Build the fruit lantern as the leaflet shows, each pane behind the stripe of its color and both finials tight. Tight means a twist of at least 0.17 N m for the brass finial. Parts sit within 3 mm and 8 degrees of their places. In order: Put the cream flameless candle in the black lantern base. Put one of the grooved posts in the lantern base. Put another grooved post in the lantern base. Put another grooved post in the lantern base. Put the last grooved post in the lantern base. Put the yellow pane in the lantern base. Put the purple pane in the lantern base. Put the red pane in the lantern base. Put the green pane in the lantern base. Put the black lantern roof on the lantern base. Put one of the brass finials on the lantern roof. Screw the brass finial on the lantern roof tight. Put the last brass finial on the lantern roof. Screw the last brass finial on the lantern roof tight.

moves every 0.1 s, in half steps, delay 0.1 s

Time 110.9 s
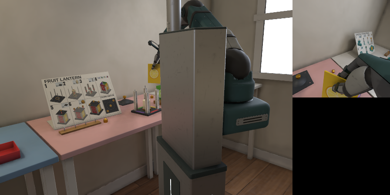C514 R510537613451585521536498593000t516539625i521553626m504552626e550469493

B434503458
B437503459
B440503461
B442502464
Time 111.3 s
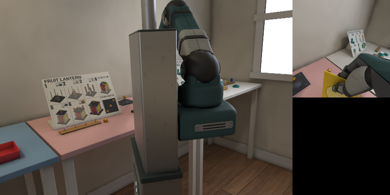C514 R508537610454585527548498588000t516539625i521553626m504552626e532469486

B444502466
B447502467
B450502469
B454502472
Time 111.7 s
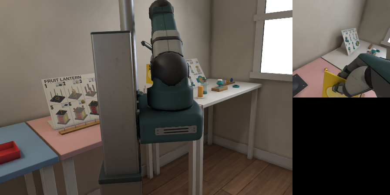C514 R506537608457585532557498582000t516539625i521553626m504552626e516469482

B458501475
B461501478
B464501479
R500498500 B467501481
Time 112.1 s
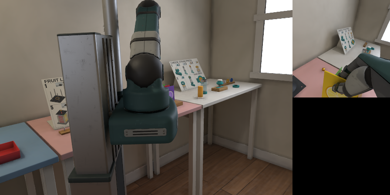C514 R504537606460585535564498577000t516539625i521553626m504552626e501469480

R497498499 B472501484
Rt500509497i500495499m500495498 B476500487
B479500490
B483500491
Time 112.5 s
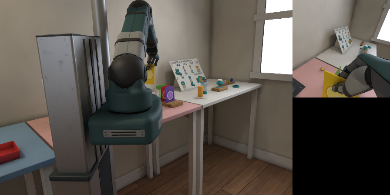C514 R502537606462585537567498574000t516539625i522554627m504552626e494468480

R500500500 B487500492
B492500494
B496500495
hold
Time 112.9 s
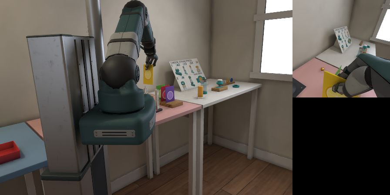C514 R500537606462585538568498573000t516539625i522553626m504551626e490469480

hold
hold
hold
hold
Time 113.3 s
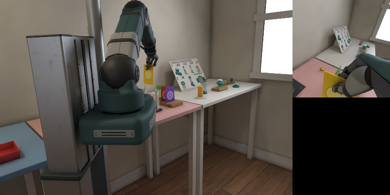C514 R501537606463585538569498573000t516539625i522553626m504551626e490469480

hold
hold
hold
R525498492500504500500
R554498483500508500500
